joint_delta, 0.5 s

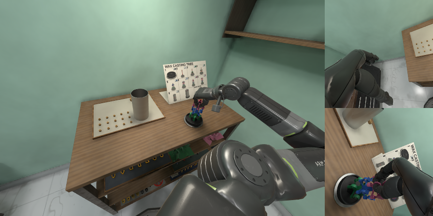R joints 106 135 -86 128 79 -59 -14, 239 -582 165, 10 -37 -92, 99 5 9, 1, tips 14 38 124, 23 53 126, 6 55 125, -10 43 56, -22 42 51. L joints 139 20 -67 88 97 -116 71, 367 50 510, 0 1 -100, -100 0 0, 96, tips 15 12 123, 21 -106 124, 4 -106 125, -13 -107 122, -28 -104 102. Torso joints 250. Head -49 37. Camera 95 -68 530, 48 -60 -64, -75 -66 6

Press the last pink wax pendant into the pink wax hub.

R512499497500498489498499t502511497i499494498m500496498r500500500l501500500 L498501499502500501501500 T501
